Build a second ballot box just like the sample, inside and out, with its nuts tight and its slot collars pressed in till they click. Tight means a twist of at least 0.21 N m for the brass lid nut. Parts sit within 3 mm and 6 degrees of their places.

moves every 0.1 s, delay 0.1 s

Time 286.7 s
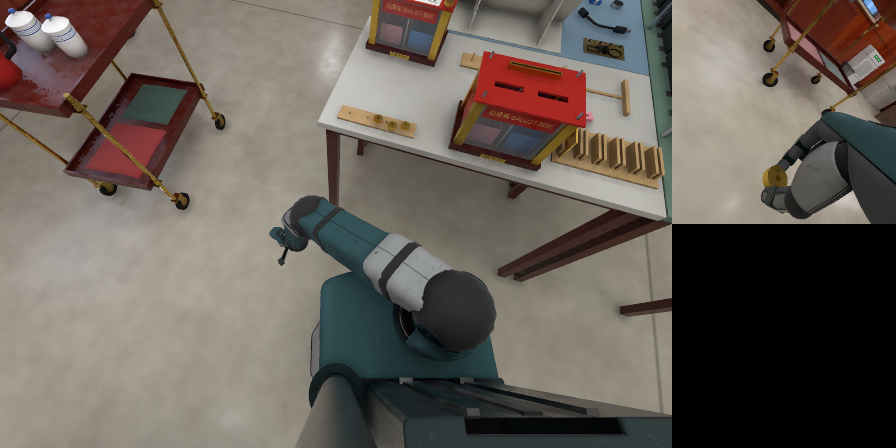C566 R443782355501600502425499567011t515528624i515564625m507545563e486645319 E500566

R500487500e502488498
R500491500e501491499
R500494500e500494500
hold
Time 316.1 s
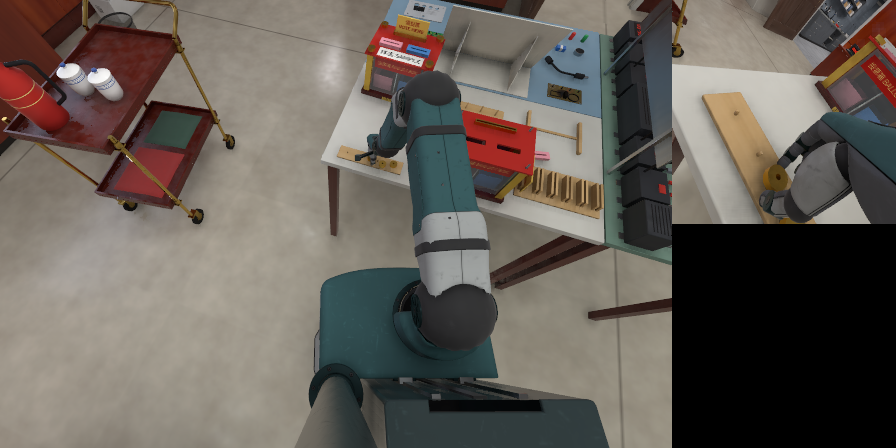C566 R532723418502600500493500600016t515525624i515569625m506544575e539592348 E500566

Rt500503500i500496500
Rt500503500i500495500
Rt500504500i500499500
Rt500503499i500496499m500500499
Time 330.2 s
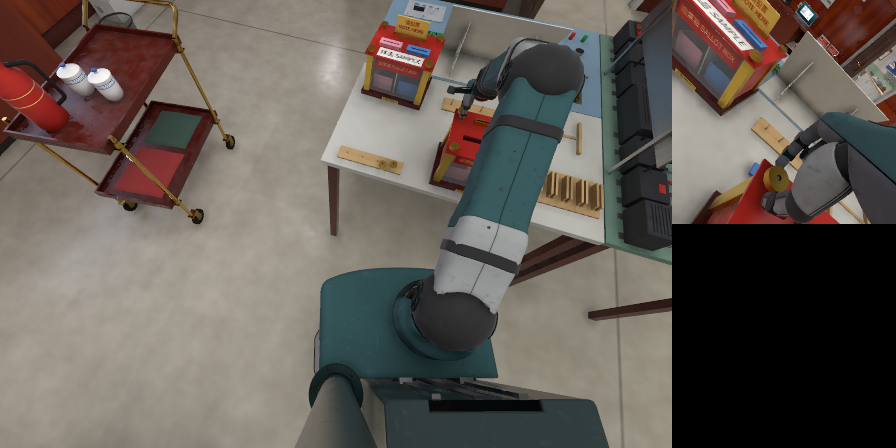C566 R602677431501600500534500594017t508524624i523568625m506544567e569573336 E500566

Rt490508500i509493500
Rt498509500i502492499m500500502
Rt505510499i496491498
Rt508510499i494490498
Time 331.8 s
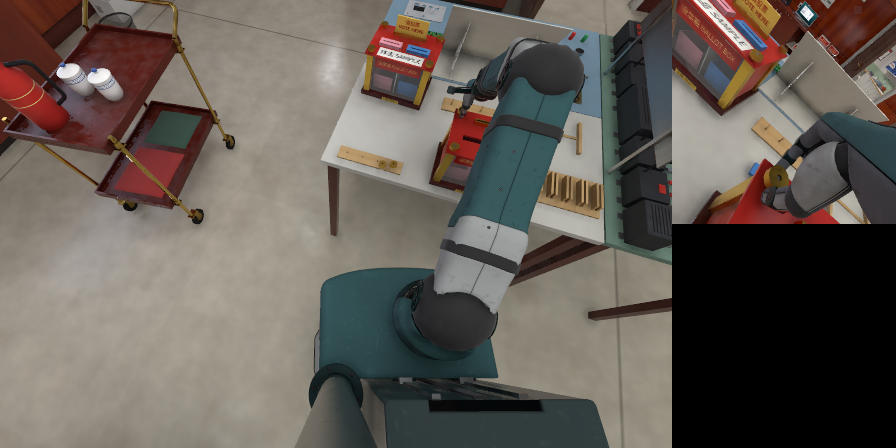C566 R602677431501600500534500594014t515526625i515566625m506544570e569573336 E500566

Rt496498500i505503500
Rt489501500i510499500
Rt486505500i514495500
Rt487508500i512493500
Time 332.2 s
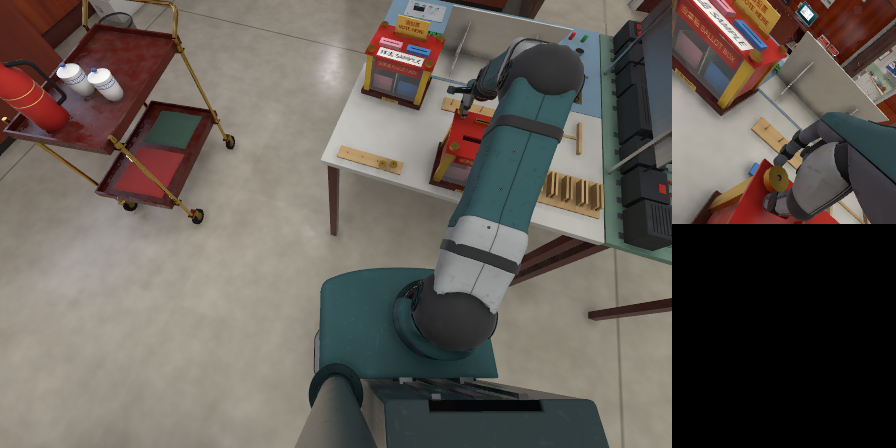C566 R602677431501600500534500594015t504526625i526567626m506544570e569573336 E500566

Rt495508499i505492499
Rt503509499i498491498
Rt507510499i494490498
Rt508506500
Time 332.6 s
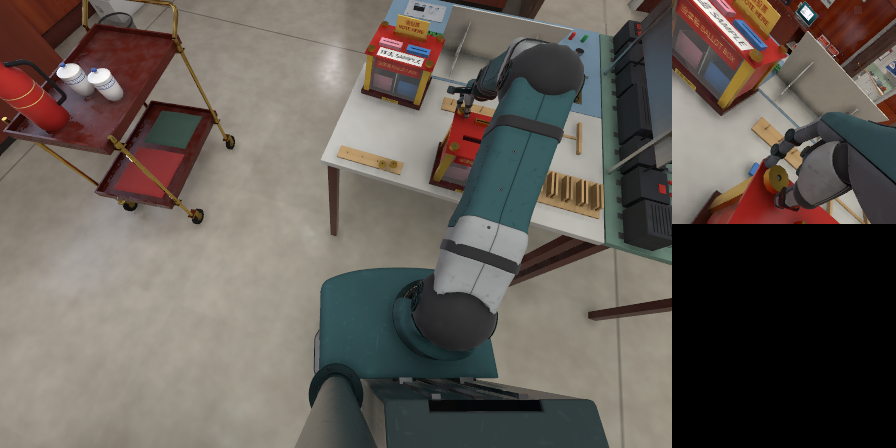C566 R602677431501600500534500594002t500534624i530558625m506544570e569573336 E500566

Rt508505500
Ri495495498
Rt509504499i494495497
Rt510504498i493495497
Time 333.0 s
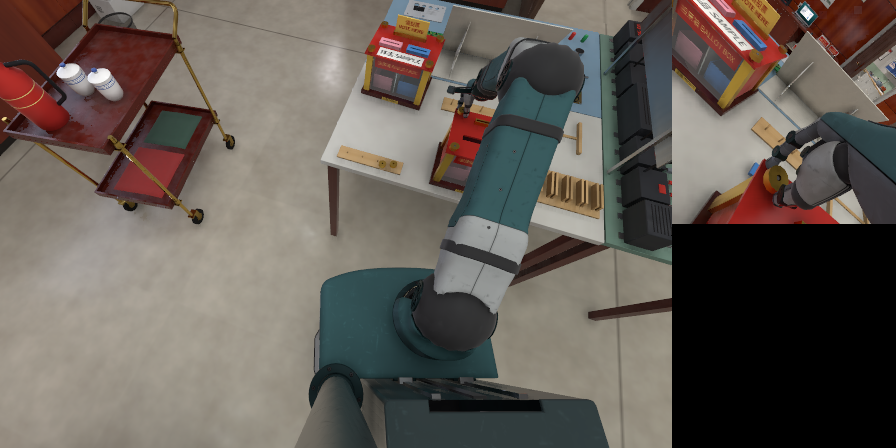C566 R602677431501600500534500594005t503533625i526560625m506544570e569573336 E500566

Rt511505498i493495497
Rt511507498i494494497
Rt511508498i495493498
Ri496492498
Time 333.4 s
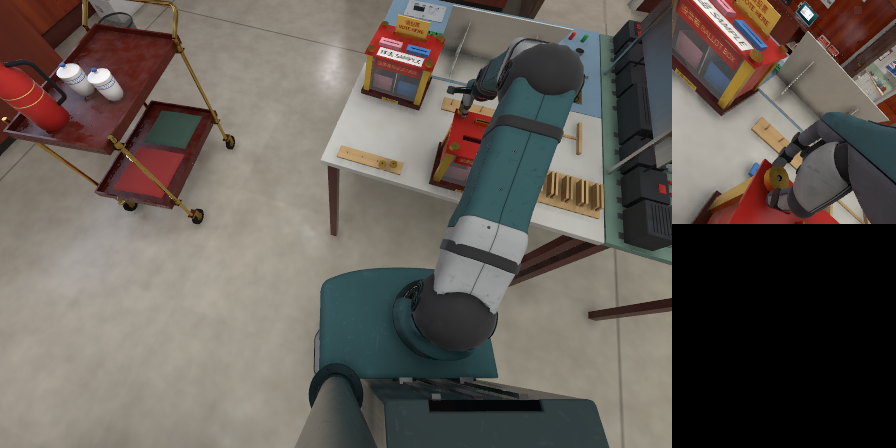C566 R602677431501600500534500594010t509529625i519564625m506544570e569573336 E500566

Rt505500500i497501500
Rt502497500i498503500
Rt501496500i499505500
R500500500t498497500i502503500
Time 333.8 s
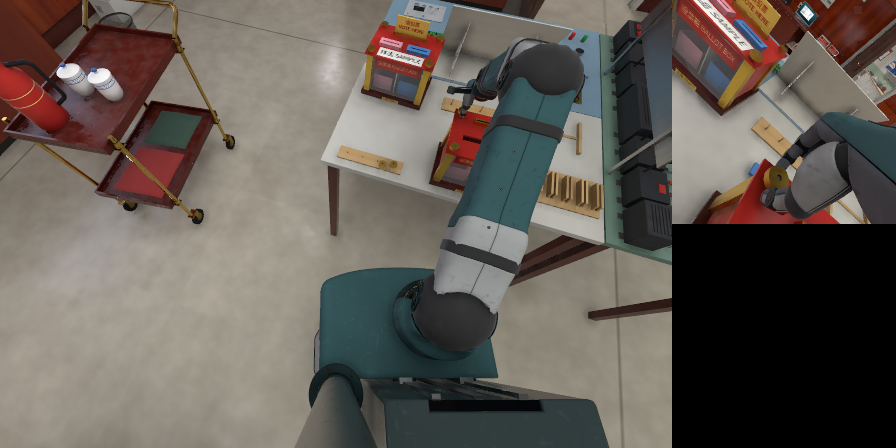C566 R602677431501600500534500594015t515525625i515567625m506544570e569573336 E500566

Rt492500500i508500500
Rt486504500i513496500
Rt486507500i514493500
Rt492508499i508493499
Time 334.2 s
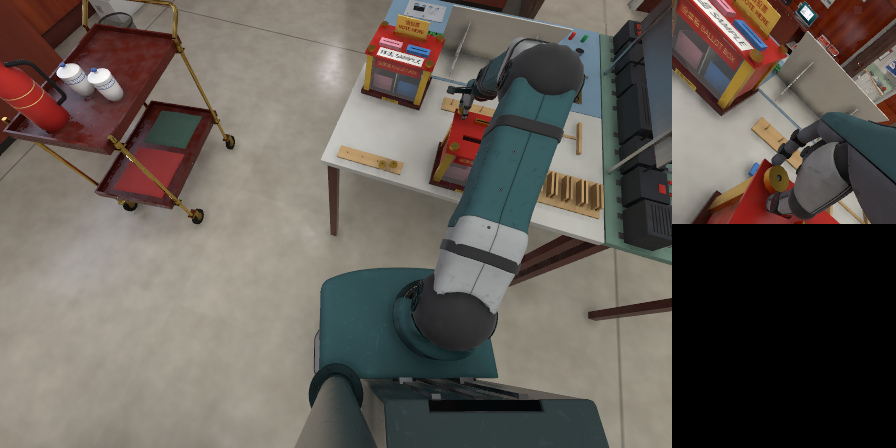C566 R602677431501600500534500594012t501527625i529565626m506544570e569573336 E500566

Rt500509499i501492499
Rt506510499i495491498
Rt508509499i494490498
Rt508505500i496494498
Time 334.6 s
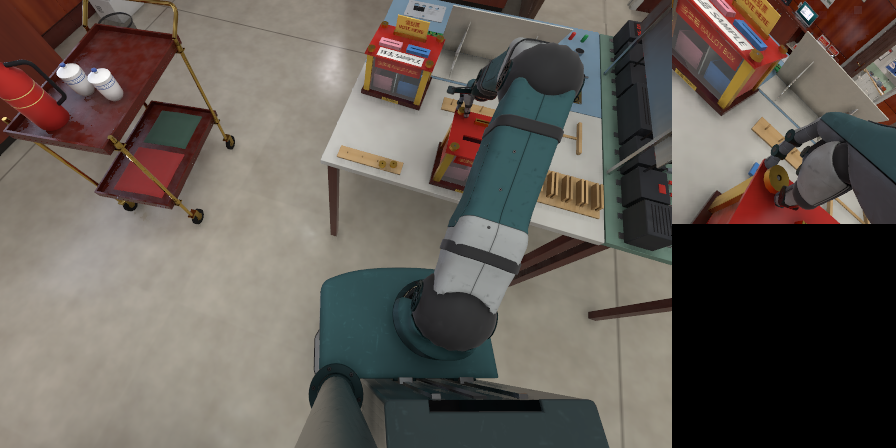C566 R602677431501600500534500594002t501535624i529558625m506544570e569573336 E500566

Ri496494498
hold
Rt508505500i496494498
Ri496494498
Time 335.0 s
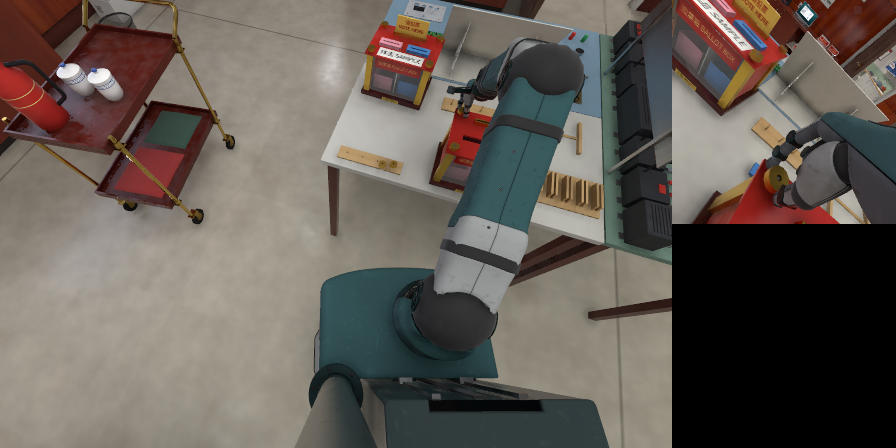C566 R602677431501600500534500594003t502533625i528559625m506544570e569573336 E500566

Ri496495498
Rt508506499
Ri496494497
Rt508506498
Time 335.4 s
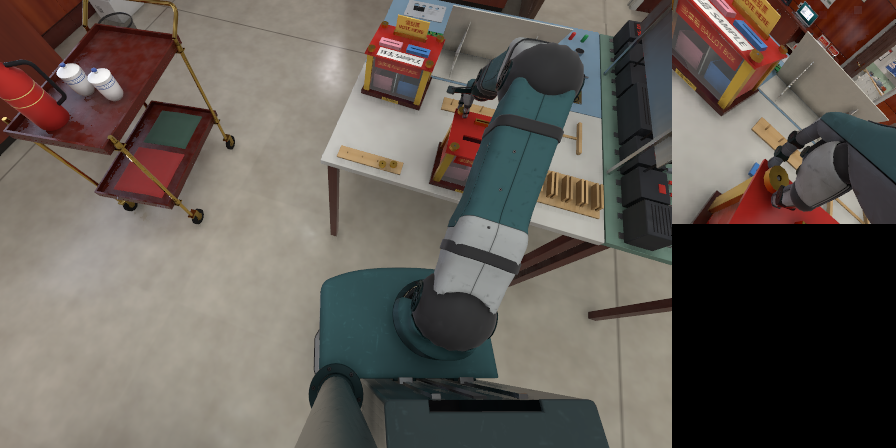C566 R602677431501600500534500594006t504532625i525561625m506544570e569573336 E500566

Rt501498500i500502500
Rt499496500i503504500
Rt498497500
Rt496499500i503501500
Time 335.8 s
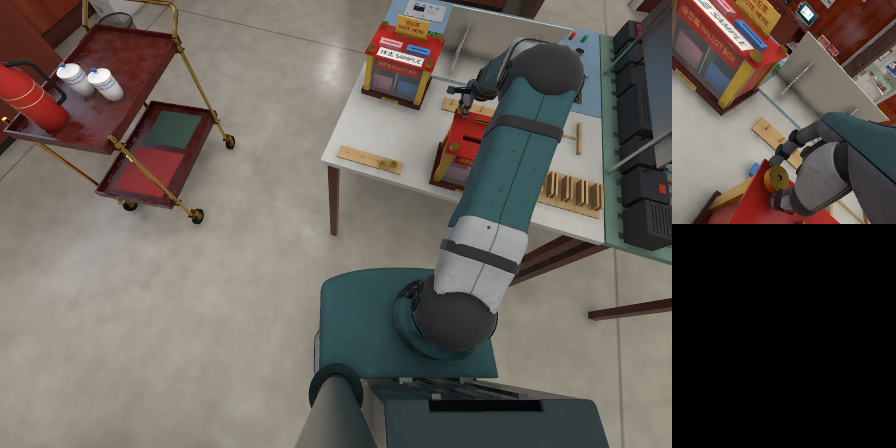C566 R602677431501600500534500594011t504528625i527565625m506544570e569573336 E500566

Rt495502500i504498500
Rt495504500i505497500
Rt497505500i503496500
Rt501505500i500495499
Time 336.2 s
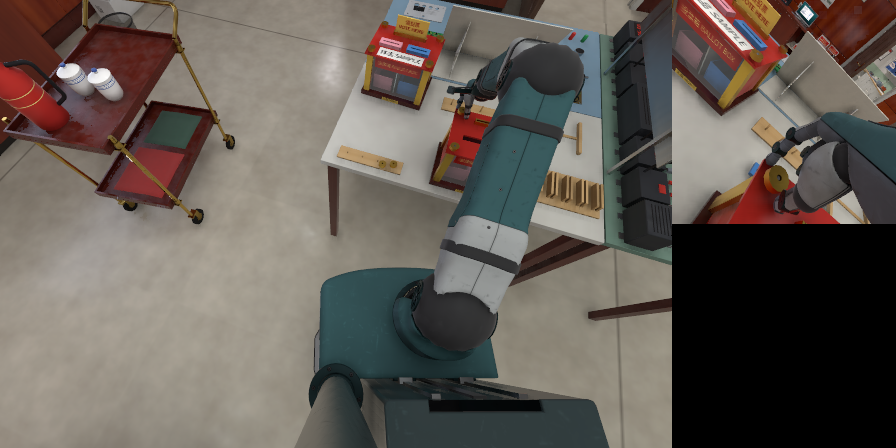C566 R602677431501600500534500594008t498530625i531563625m506544570e569573336 E500566

Rt506507500i496492499
Rt508509499i494491498
Rt509506500
hold
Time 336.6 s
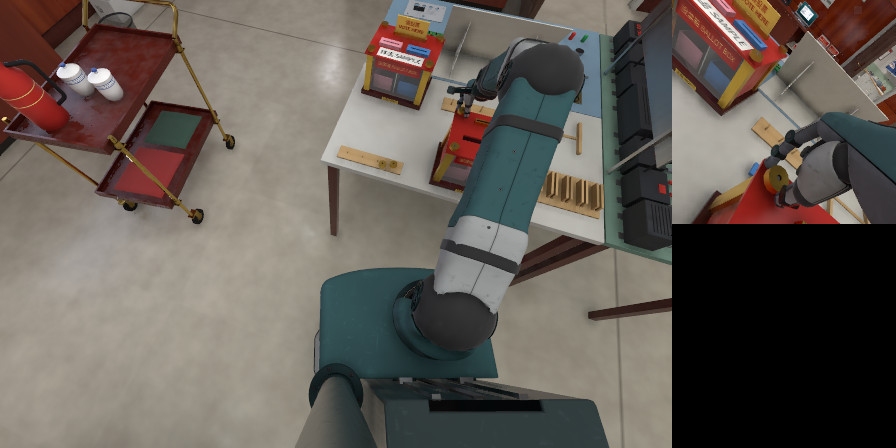C566 R602677431501600500534500594002t500534624i529559625m506544570e569573336 E500566

Ri496493498
hold
Rt507506499
Ri496493497
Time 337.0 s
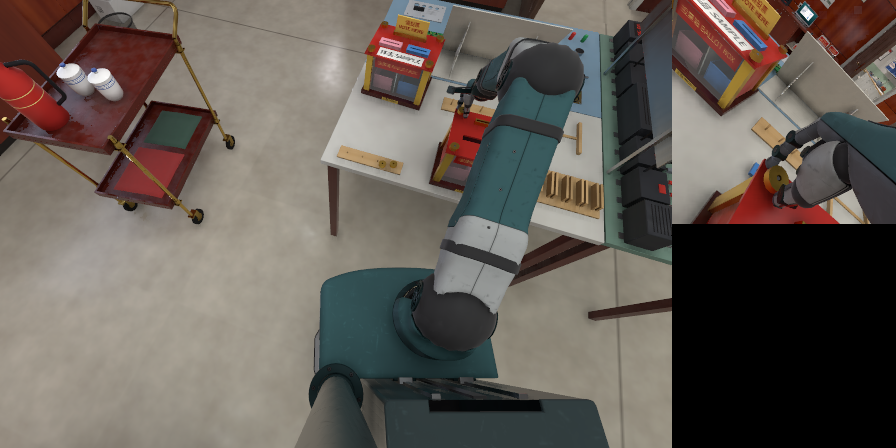C566 R602677431501600500534500594004t502533625i528559626m506544570e569573336 E500566

Rt507506499
hold
Ri497493498
Rt505508499
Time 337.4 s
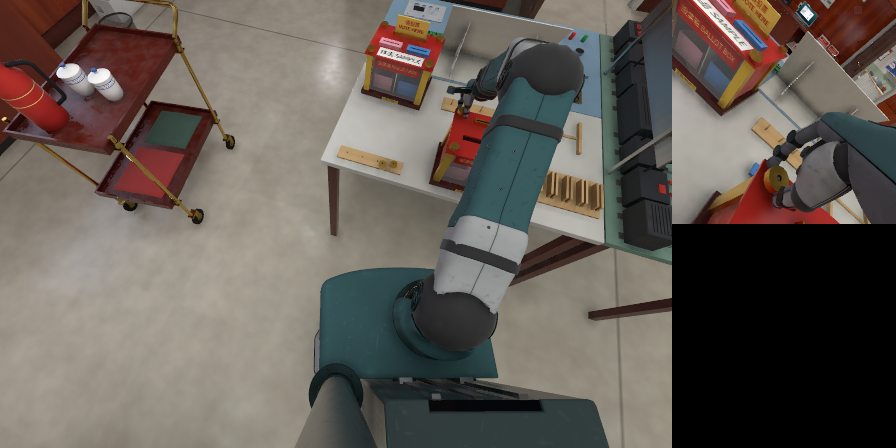C566 R602677431501600500534500594005t502532625i527560625m506544570e569573336 E500566

Rt501504500i500496499
Rt497499500i503501500
Rt497498500i503503500
Rt501496500i499505500
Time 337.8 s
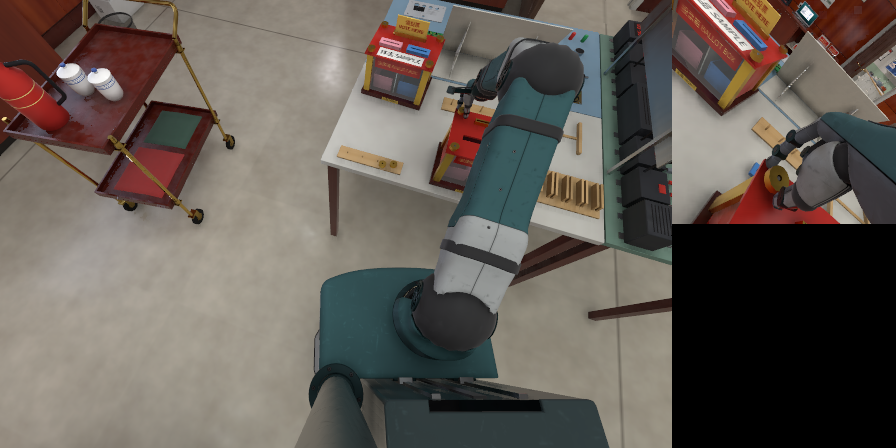C566 R602677431501600500534500594006t500531625i530561626m506544570e569573336 E500566

Rt507493500i493507500
Rt512493500i488506500
Rt512495500i488504500
Rt498501500i502499500m500500501
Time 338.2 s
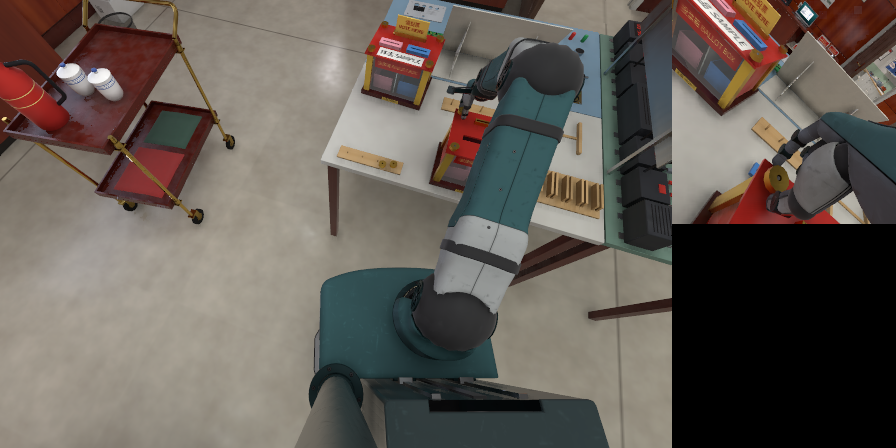C566 R602677431501600500534500594017t511524625i518569626m506544570e569573336 E500566

Rt501501500i500501500m500500503
Rt504500500i497501500m500500504
R500500500501499499500t506496500i495503500
R500498500505499497500t503486500i496513500
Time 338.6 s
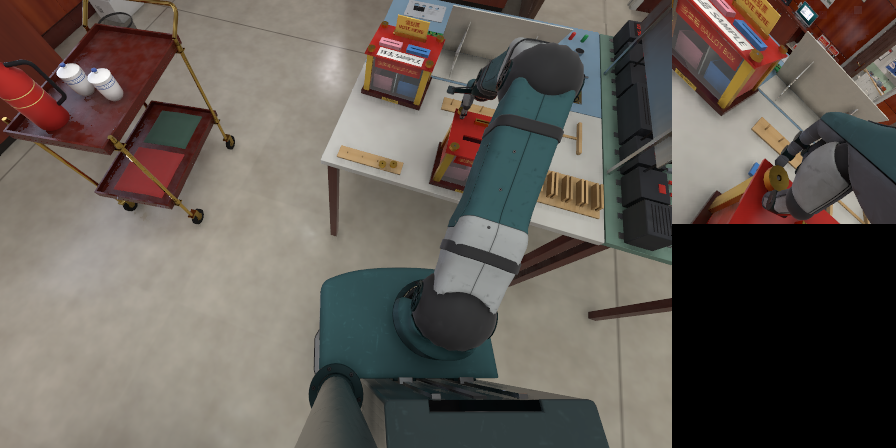C566 R602677431501600500534500594017t513525625i517569626m506544573e569573336 E500566

R500496500511500496500
R499496502514500495500
R499496506515500495500
R497498512510500497500i500501500
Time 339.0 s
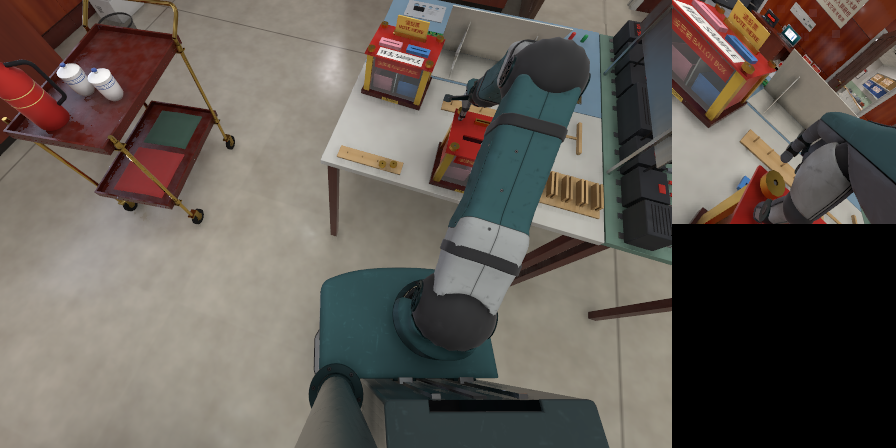C566 R602676433509598519533479592036t515512625i515582626m506544574e569570335 E500566

R494500516504499500500
R496500518
R501500518501500501500t500502499
R507500515501500500500t500505499
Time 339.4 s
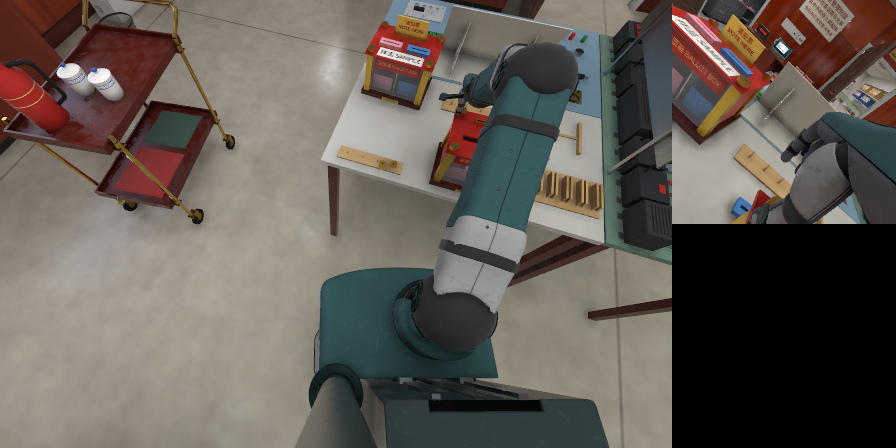C566 R601675440508597523532476592042t517506625i515582626m506544574e568574338 E500566

R513500510500500499500t498507499
R516500503500500498500t496507500
R517500496500500498500t493504500
R513501489499500498500t491500500
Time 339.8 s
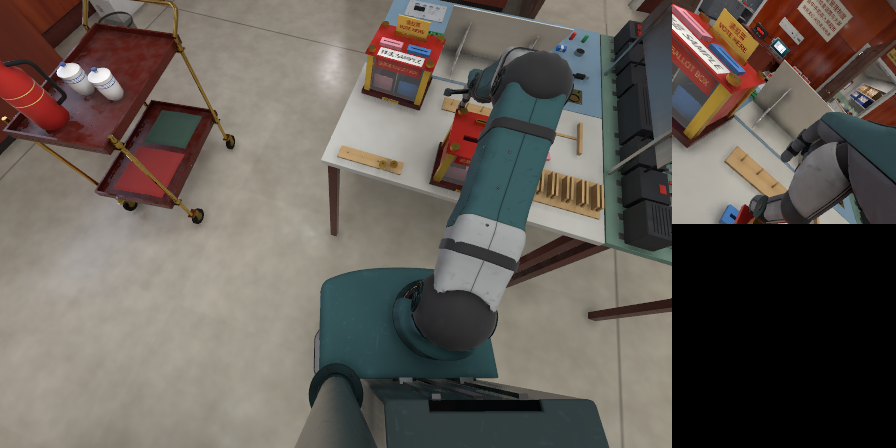C566 R607675442511597523533475591030t520518624i515582626m506544574e571577338 E500566

R507502485499500498500t492495500
R499501485t495492500
R493500487500500500500t498493500
R489501492500500501500t500494500
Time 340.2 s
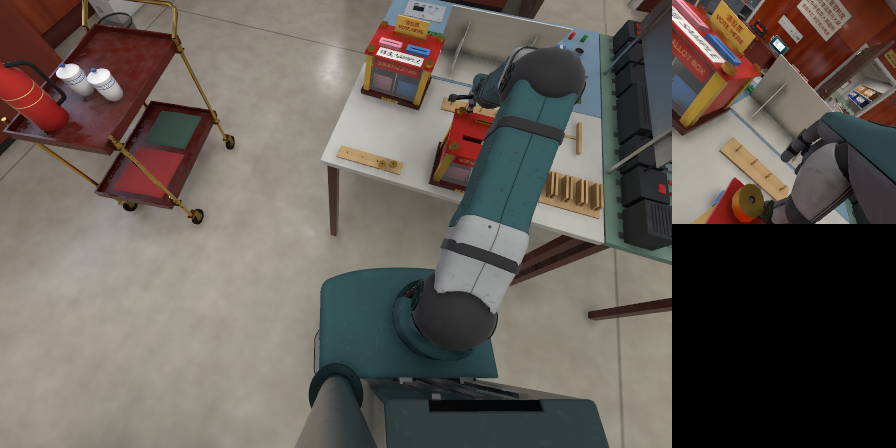C566 R607675436512597522532475591035t510513624i515582626m506544574e571573336 E500566

R486500497500500502500t502496501
R485500503500499502500t504498501
R486500509501499502500t507500501
R492500514t509503501
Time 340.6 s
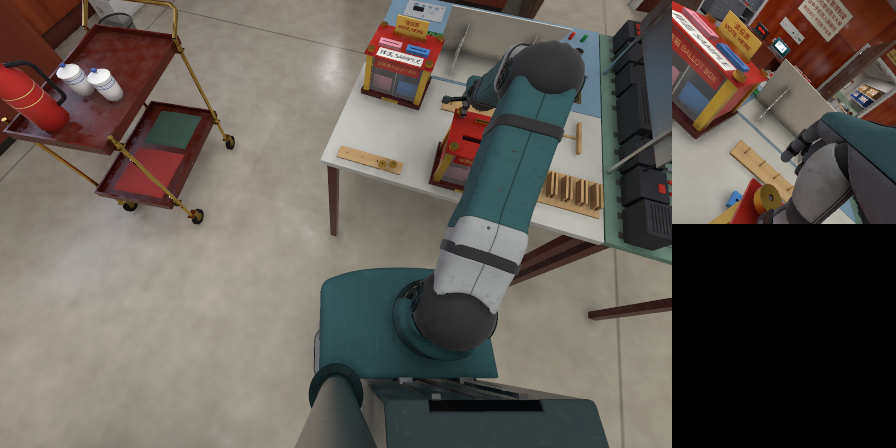C566 R601675437509597523532475592044t510504624i515582626m506544574e568572337 E500566

R500500516t508507501
R508501514t505509500
R513500510500501499500t501511500
R515500504t498510500
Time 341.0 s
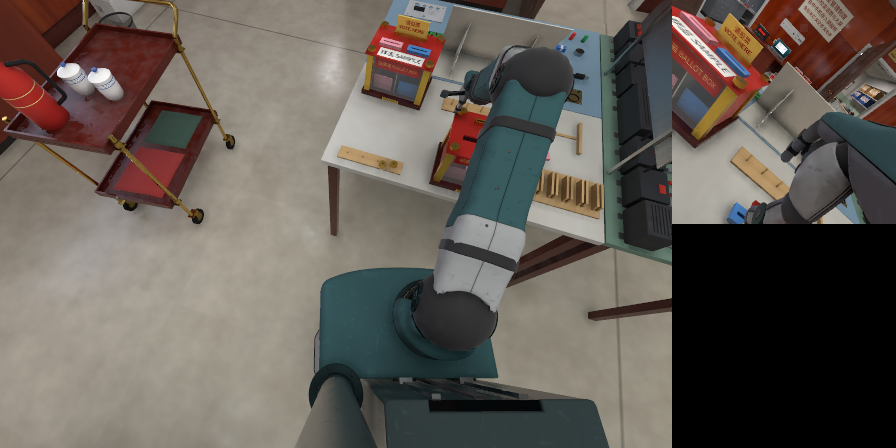C566 R603675442509597522532476591040t523509624i515582626m506544574e569576338 E500566

R516500497500500498500t495508500
R514501490499500498500t492502500
R509502486499500498500t490496500
R500502485t490491500
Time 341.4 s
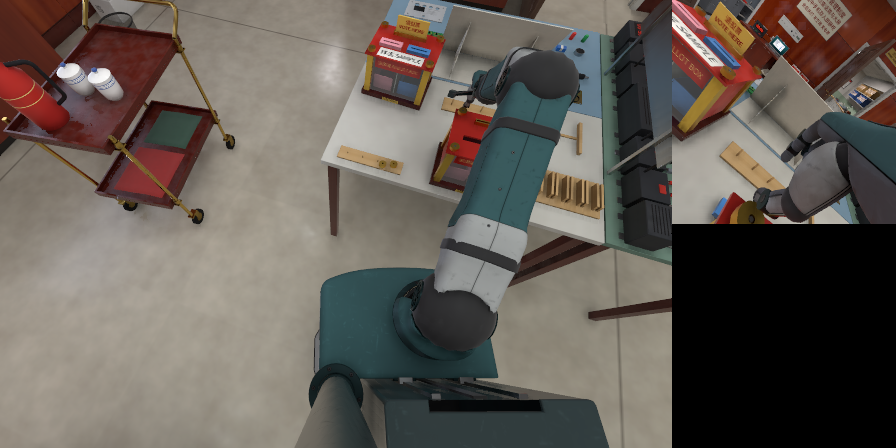C566 R608675440511597522533475591025t520523624i515582626m506544574e571576337 E500566

R493502486t493488500
R488502491500500501500t497488500
R485501497500500502500t501490500
R485500504500499502500t503494500
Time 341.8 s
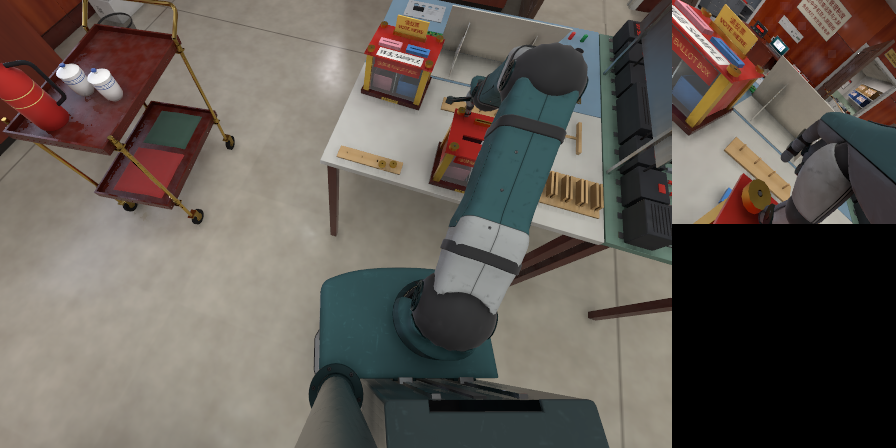C566 R604676436511597522533476591039t508509623i515582626m506544574e569572336 E500566

R486500509501499502500t506498501
R492500513t508502501
R500500516t508506501
R508500514t506509501
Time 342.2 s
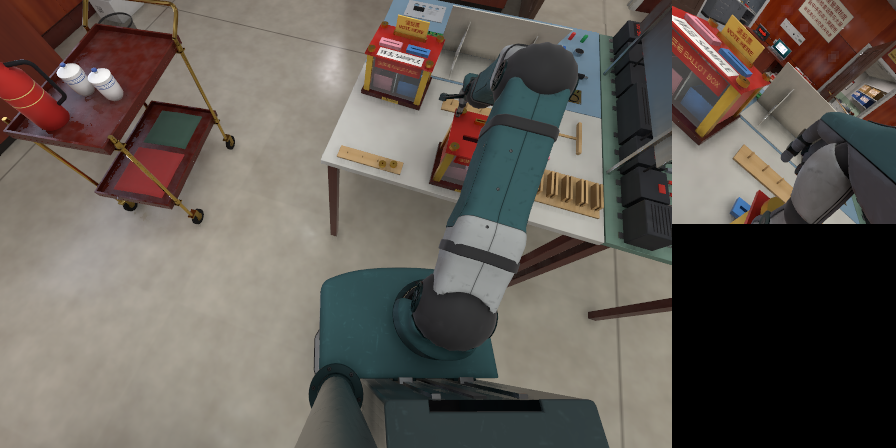C566 R601675440509597523532476592046t515502624i515582626m506544574e568574338 E500566

R513500510500501499500t502511501
R516500504500501498500t499511500
R517500497t495509500
R514501491499500498500t491504500
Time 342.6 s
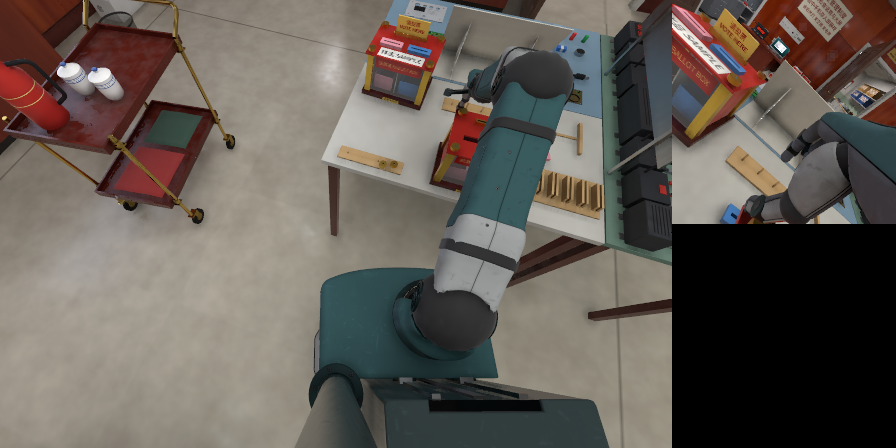C566 R607675442510597523533475591030t525518624i515582626m506544574e571577338 E500566

R509502486499500498500t490497500
R500502485t490492500
R493502486t493490500
R488502490500499501500t497489500
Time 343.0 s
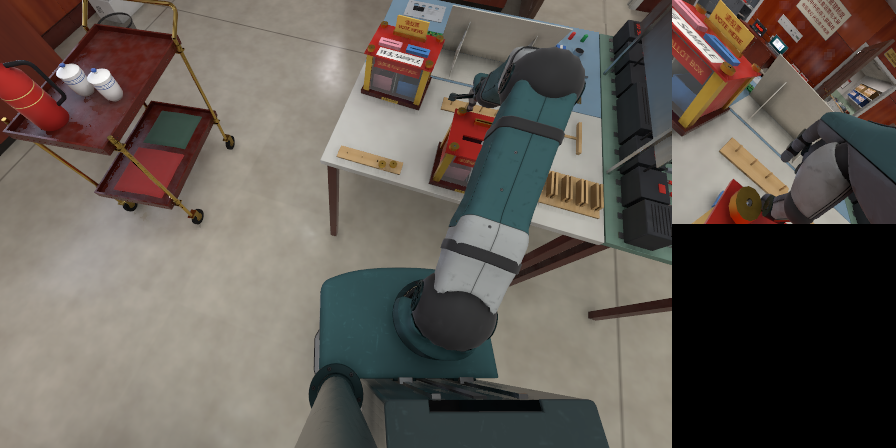C566 R607675437512597522533475591030t510518624i515582626m506544574e571573336 E500566

R486501496t501490500
R489500499t503494500
Rt506497501
Rt507501501
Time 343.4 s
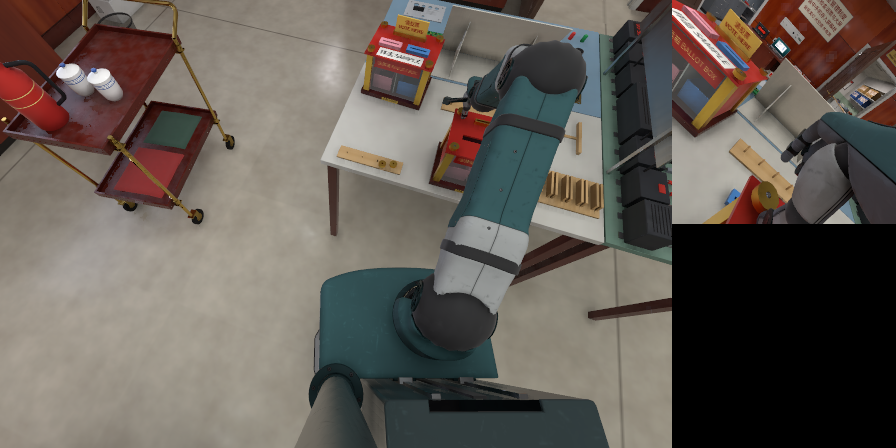C566 R603675435511597522532475592042t511506624i515582626m506544574e569571336 E500566

Rt505502501
Rt504504501
Rt503505500
R498500503500500501500t503505500
R494500507501500501500t502506500
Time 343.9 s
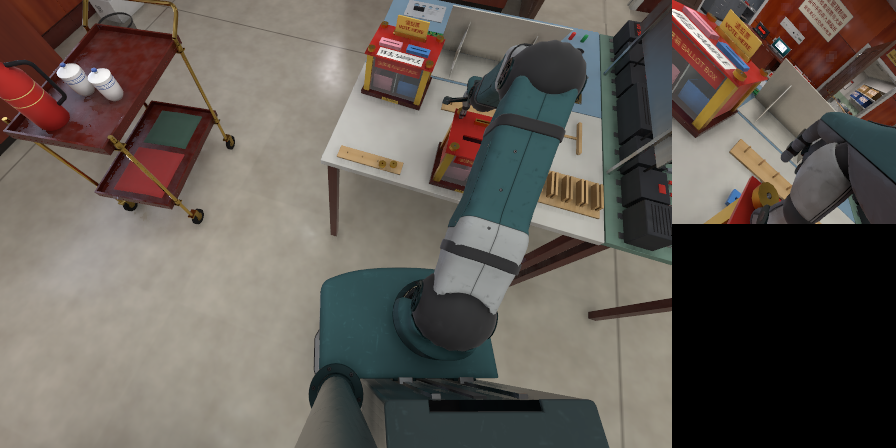C566 R603675435510597522532476592041t515507624i515582626m506544574e569572336 E500566

R493500512501500501500t502507500
R496500515501500501500t502509500
R503500515t501510500
R510500513t499510500
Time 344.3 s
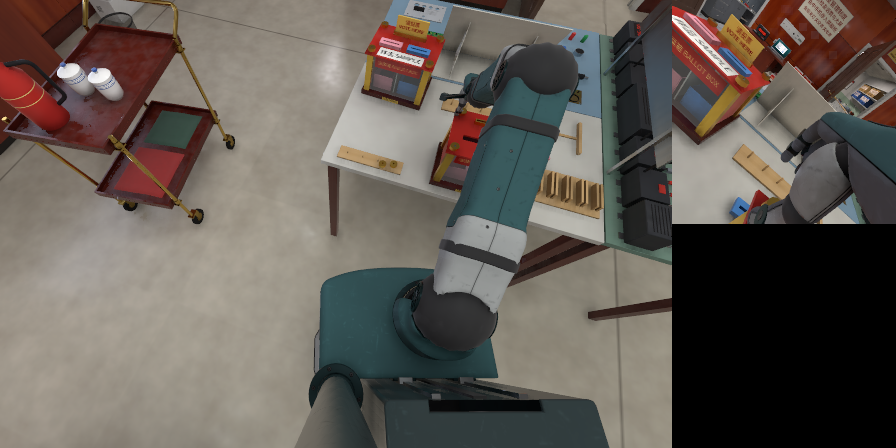C566 R601675440509597523532476591040t519508624i515582626m506544574e569575338 E500566

R514500507500500499500t496508500
R515500500499500498500t494504499
R514501493499500498500t493500499
R510502488499500498500t494496500
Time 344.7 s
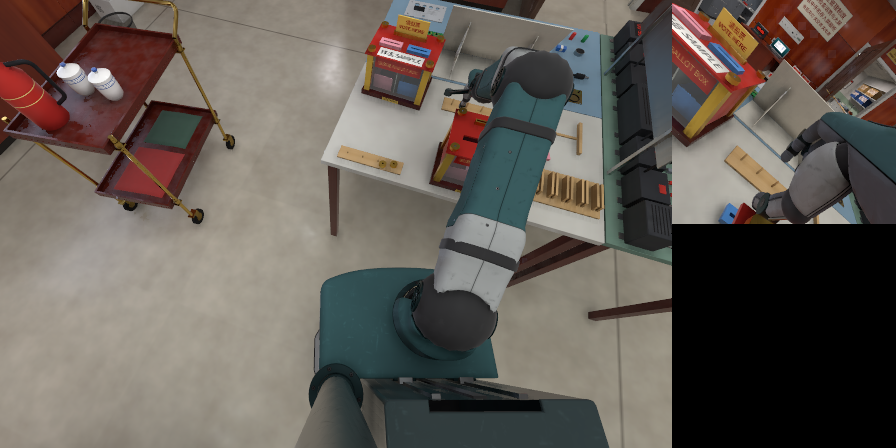C566 R607675442511597522533476591028t517520624i515582626m506544574e571577338 E500566

R503501486t496493500
R497500487t498492501
R491500489t500491501
R487500494501500501500t502493501
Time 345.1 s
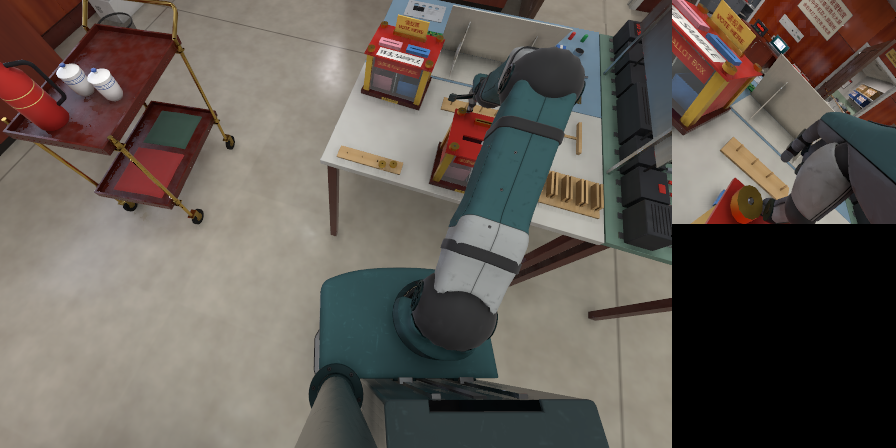C566 R608676437512597521532476592032t511516624i515582626m506544574e571574336 E500566

R485500500501500502500t504495500
R486500507501500502500t507497500
R490500512501500502500t508501500
R496500515t508505501
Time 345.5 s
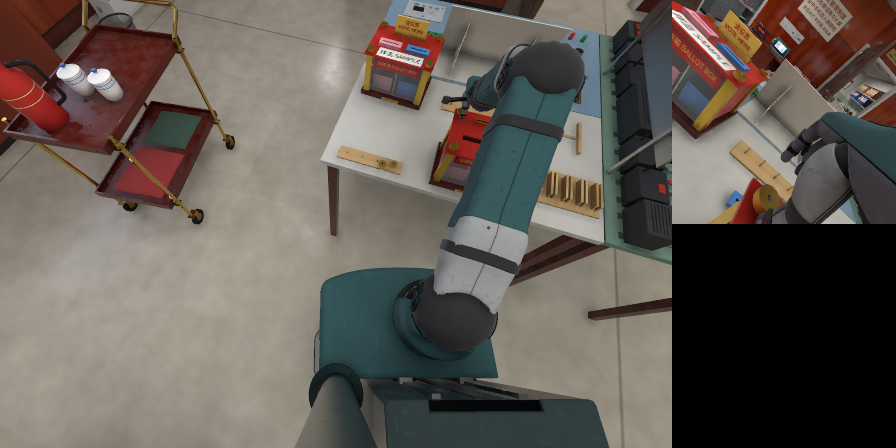C566 R601676437509597523532475591045t512503624i515582626m506544574e568573337 E500566

R503500515t506508501
R509500513500500499500t503510501
R514500509t499511500
R517500502500501498500t496510500
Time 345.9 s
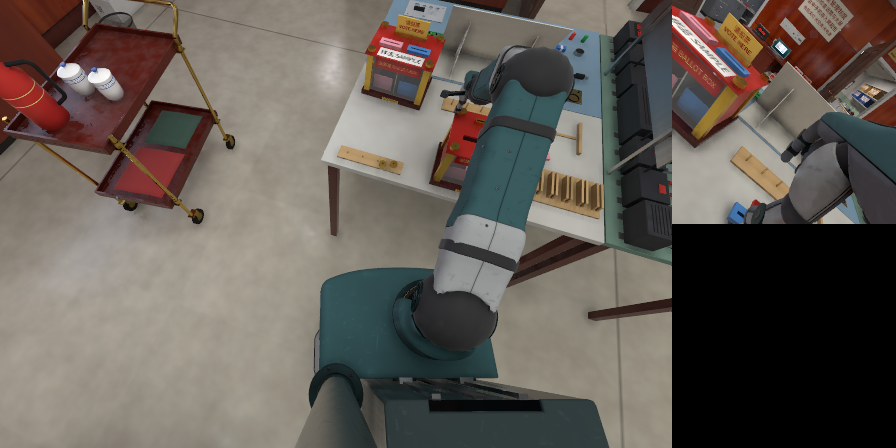C566 R603675442509597522532476592040t523508625i515582626m506544574e570576338 E500566

R516500494
R511501488499500498500t492500500
R504501485t491495500
R497502484t492492500
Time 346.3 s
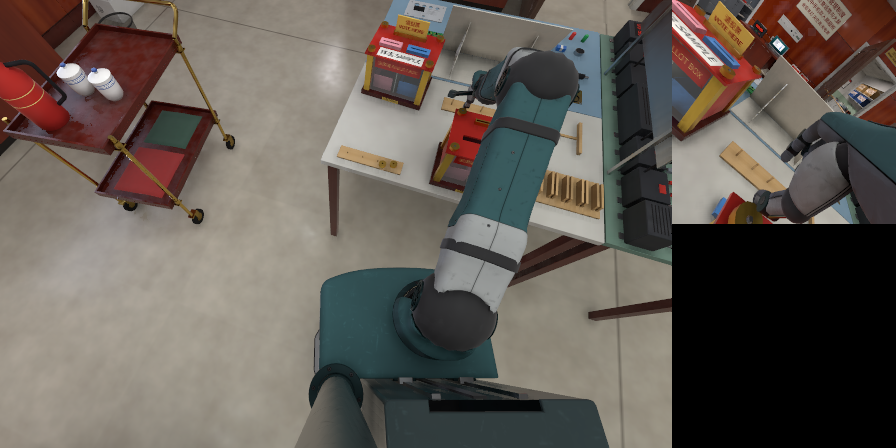C566 R609675440512597522533476591027t518521624i515582626m506544574e571575337 E500566

R491502487t496490500
R486500494501499501500t499491500
R484500501501499502500t502493500
R485500507501500503500t503497500
